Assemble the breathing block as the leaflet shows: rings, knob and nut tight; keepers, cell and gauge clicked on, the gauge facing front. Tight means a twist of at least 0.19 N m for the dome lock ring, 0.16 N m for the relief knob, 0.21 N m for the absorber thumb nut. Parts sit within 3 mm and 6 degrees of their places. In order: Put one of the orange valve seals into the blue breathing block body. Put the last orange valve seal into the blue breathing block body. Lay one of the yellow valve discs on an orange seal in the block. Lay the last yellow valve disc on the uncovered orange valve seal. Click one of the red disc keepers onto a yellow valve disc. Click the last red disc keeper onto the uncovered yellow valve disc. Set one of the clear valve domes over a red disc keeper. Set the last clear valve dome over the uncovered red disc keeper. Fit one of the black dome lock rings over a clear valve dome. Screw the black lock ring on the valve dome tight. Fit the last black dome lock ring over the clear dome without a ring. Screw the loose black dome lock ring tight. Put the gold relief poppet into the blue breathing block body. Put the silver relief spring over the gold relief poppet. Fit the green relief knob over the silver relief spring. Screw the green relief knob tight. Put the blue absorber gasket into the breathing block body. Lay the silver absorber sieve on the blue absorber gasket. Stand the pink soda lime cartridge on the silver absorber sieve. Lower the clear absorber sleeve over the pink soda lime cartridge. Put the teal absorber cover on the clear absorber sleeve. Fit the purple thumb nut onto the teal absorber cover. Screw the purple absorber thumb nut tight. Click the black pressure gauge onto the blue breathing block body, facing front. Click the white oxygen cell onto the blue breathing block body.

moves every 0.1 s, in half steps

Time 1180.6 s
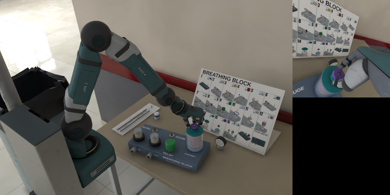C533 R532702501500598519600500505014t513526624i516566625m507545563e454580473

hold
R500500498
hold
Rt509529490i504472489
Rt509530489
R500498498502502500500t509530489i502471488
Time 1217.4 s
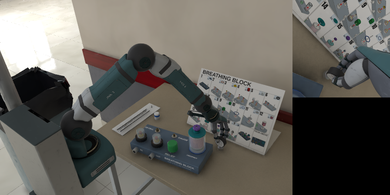C533 R562730509504596471574517565018t515529625i521562626m504562626e486608484

Rt500502499i500498499m500498499
Rt500508498i500496498m500497498
Rt501514497i500495498m500495499
Rt501516496i499492497m500495498
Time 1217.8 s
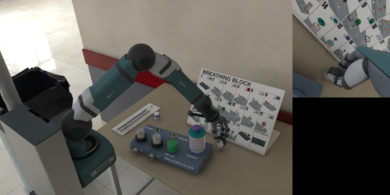C533 R562730509504596471574517565016t515530624i521561625m504562626e486608484

Rt501514496
hold
hold
R500496500t501515496i500490497m500494498
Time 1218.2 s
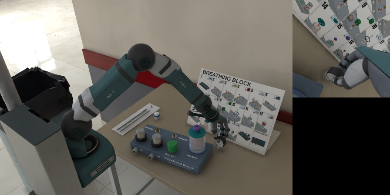C533 R562730509503596471574517565015t516531624i521561625m504561626e486608484

R500492500t501518494i500488496m500493497
R500486500t501519494i500487496m500492497
R500482500
R500474500
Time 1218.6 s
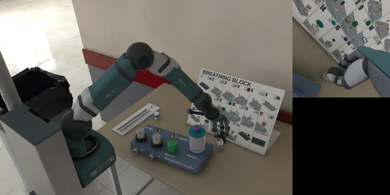C533 R562727509503596471574517565015t515531624i522560625m504561626e485606484

R500466500
R500450500
R498438502500498500500
R488436510498496500500
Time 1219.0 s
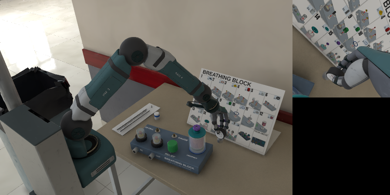C533 R561716509504596471574517565015t515531624i522560625m504561626e481600483

R478444523500494500500
R466460535500492500500
R459476544500488500500
R454486548500488500500
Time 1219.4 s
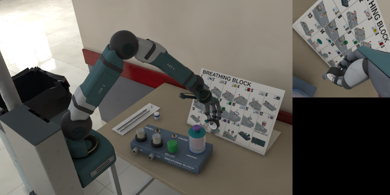C533 R554708517507595471569517571015t515531624i522560625m504561626e473594484

R452492551500488500500
R448494551502488500500
R446494546502488500500
R440496535502490500500
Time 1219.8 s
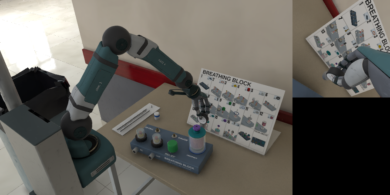C533 R543707526510596472563516576015t515531624i522560625m504561626e467590487

R436496524502490500500
R431496512502492500500
R429498501500494500500
R430498495502494500500
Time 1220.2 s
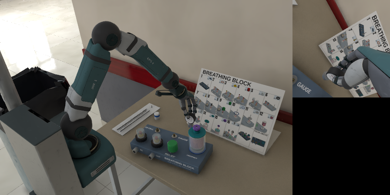C533 R528707527512596474558515580015t515531624i522560625m504561626e460585486

R431498489
R431500487500496500500
R433502488500494500500
R441510491
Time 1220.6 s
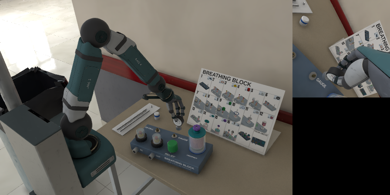C533 R516707525513596475556514582015t515531624i522560625m504561626e452581483

R455518493502498500500
R474522496
R490522498
hold
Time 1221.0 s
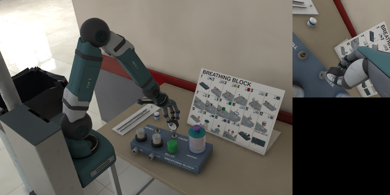C533 R509711523513596476555513582015t515531624i522560625m504561626e451581484

R500504500
hold
hold
hold
R502502502
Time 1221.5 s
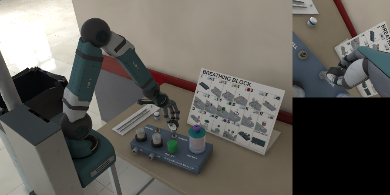C533 R509712523513596476555513582015t515531624i522560625m504561626e452581484

R502504502
R504504503502502500500
R502506502
R500506498504504499500
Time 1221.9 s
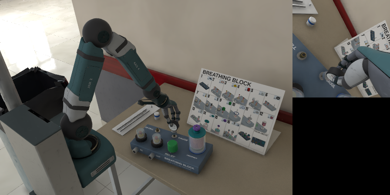C533 R510713524513596477556512582015t515531624i522560625m504561626e453582485

R499504496505504497500
R499500496505502497500
hold
hold
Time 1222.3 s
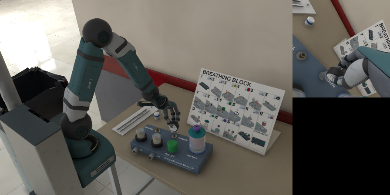C533 R510713523514597479558509581015t515531624i522560625m504561626e453582485

R500500500500500500500i498487495
hold
R498502500500498500500
R498504500498496498500
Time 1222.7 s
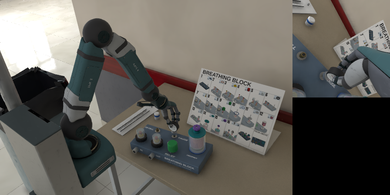C533 R509713523515597478557509581015t515531624i520560625m504561625e453582485

hold
R500504500
R500506500
R500506500
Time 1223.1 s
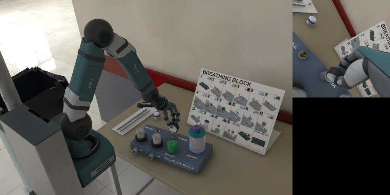C533 R509715523516596478556509582015t515531624i520560625m504561625e454582486

R500506500
R500506500
R500506500
R500506500
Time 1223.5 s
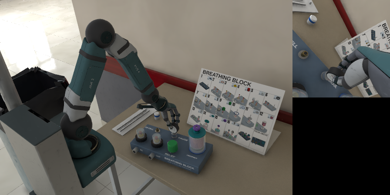C533 R509716523516596478556509582015t515531624i520560625m504561625e455583486

R500506500
R500506500
R500506500
hold
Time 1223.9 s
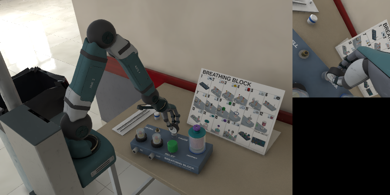C533 R509717523516596478556509582015t515531624i520560625m504561625e456584487

R500500500
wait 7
R500498498t500519493m501493497
R500496498
hold
R500500500
hold
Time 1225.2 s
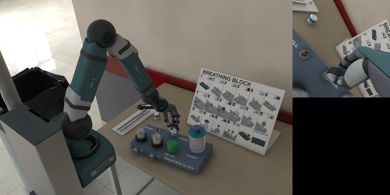C533 R509717523516596478556509582015t515531624i520560625m504561626e456584487

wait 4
Rt500517495i500488496m500494498
Rt500508498i500495498m500497499
Rt500499500i500501500m500501500
R500498500t500498500i500503500m500503500
R500494500t500496500i500504500m500505500
R500486500t500490500i500511500m500511499
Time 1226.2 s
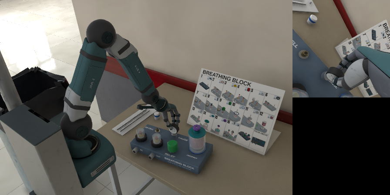C533 R509716523516596478556509582022t515527624i520564625m504565626e455583487

R500476500i500509500m500509500
R500470500t500495500
R500478500i501502500
Rt500501500
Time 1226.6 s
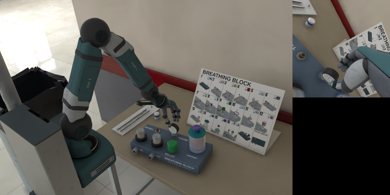C533 R509711523516596478556509582037t515521624i521572625m504573626e451581484

hold
hold
R495482517500498502500
R488466539501496504500t500499500i500501500m500501499
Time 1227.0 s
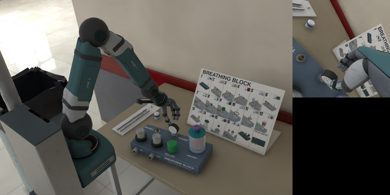C533 R509709526515597479555510583036t515521624i521572625m504573626e450580484

R481476556503494505500
R480498566505494505500t500498500i500502500m500502500
R479510572507496505500
R477510573507496505500t500498500i500502500m500502500
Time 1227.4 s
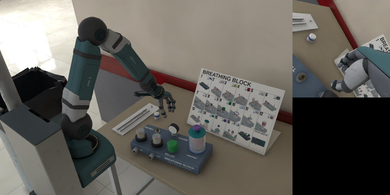C533 R504708540512598483552508585040t515520624i521574626m504574625e449581488

R473510573507496505500
R473512573507496505500t500498500
R477514573507496505500i500501500m500501500
R477512573507496505500t500498500i500502500m500502500
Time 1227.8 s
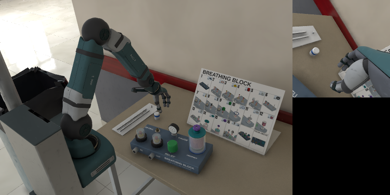C533 R499711555509599487549507587043t515518624i521576626m504576625e450584495

R475514573507498505500
R475516571508498503500
R477524567506496503500
R476534561506494501500
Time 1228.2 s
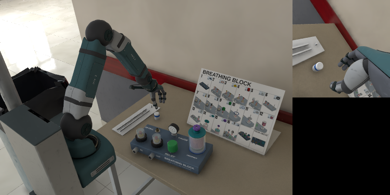C533 R494715569506599491547505588045t515517624i521577626m504577625e450589503

R476546553504494501500
R477554545504494499500
R485556532504494499500
R491552519
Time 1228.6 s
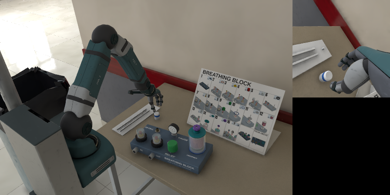C533 R490727577507600494543502590045t515517624i521577626m504577625e453597513

R495540507504498499500
R496528501
R498516500502500498500
hold
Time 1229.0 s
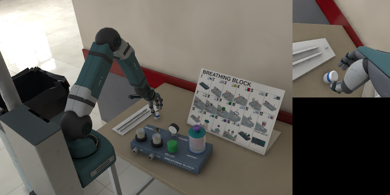C533 R490732578508600496543500590045t515517624i521577626m504577625e455601517

hold
hold
R500502500t501503500i500498500m500499500
R500506500t501508499i500495499m500498499
R500510500t500503500i500498500m500499500
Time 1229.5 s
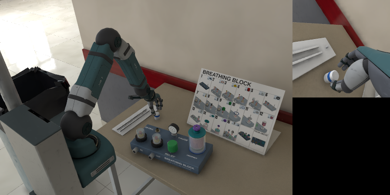C533 R490733578508600496543500590039t515521624i521574625m504576625e455602517

R500510500t500499500m500499500
R500510500
R500512500
R500512500
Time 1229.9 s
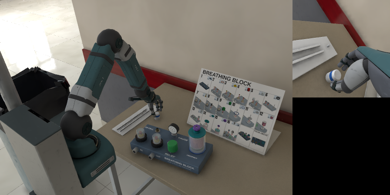C533 R490735578508600496543500590041t515519624i521575625m504576625e456604519

R500512500
R500512500
R498512500
R498512500
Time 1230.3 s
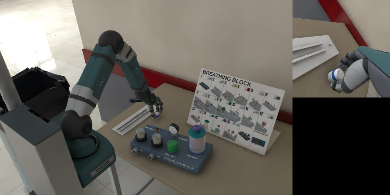C533 R490738578508600496543500590041t515519624i521575625m504576625e456605520

hold
R500502500
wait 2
Rt500504501i500495500m500496501
hold
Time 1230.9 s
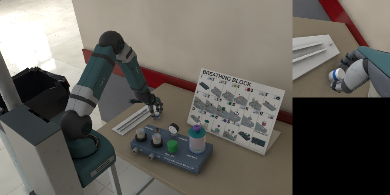C533 R490738578508600496543500590040t515519624i521574626m504575625e457606520

Rt500504500i500495500m500495500
Rt500505500i500495500m500494500
Rt500505500i500495500m500494500
Ri500494500m500495500
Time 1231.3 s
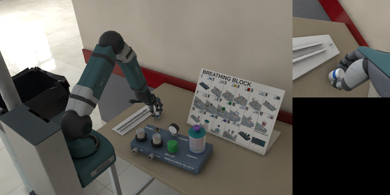C533 R490738578508600496543500590028t515525625i521567626m504568626e457606520

Rt500505500i500494500m500494500
Rt500500499i500499500m500494500
Rm500497500
Rt500508498i499495498
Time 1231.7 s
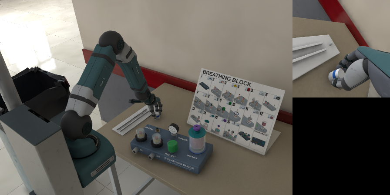C533 R490738578508600496543500590025t515524625i522565626m504563626e457606520

Rt501515497i499491498m500498498
Rt501513497i499492498
Rt501513497i500492498
Ri500491497m501496498
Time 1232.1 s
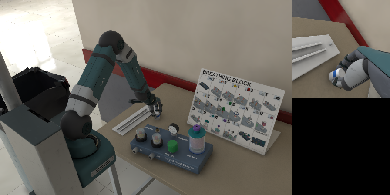C533 R490738578508600496543500590022t515527624i521564626m504564625e457606520

R500494500
R500490500t501513497
R500484500
R500480498t501514497
